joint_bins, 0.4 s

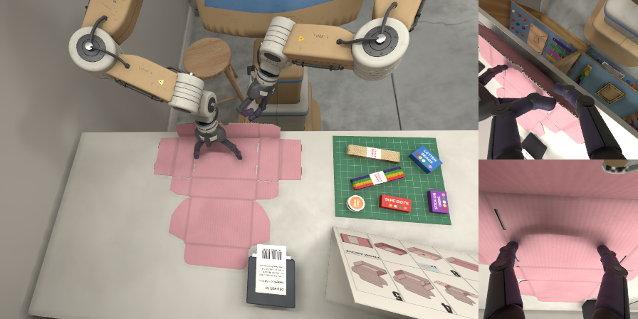R joints 77 24 -109 102 -64 -32 74, 383 -188 816, 27 0 -96, 0 100 0, 126, tips 0 -75 146, 0 74 146. L joints 70 -11 -104 102 -69 -46 140, 261 -78 861, 30 -35 -89, -49 74 -46, 0, tips 0 -1 146, 0 -11 108. Torso joints 552. Base. Camera 659 20 1573, -33 -16 -93, -8 99 -15

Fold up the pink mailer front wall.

131 129 129 132 124 129 132 255 128 128 128 128 128 128 155 140 134 151 121 153 140 0 128 128 128 128 128 128 128 128 128 128
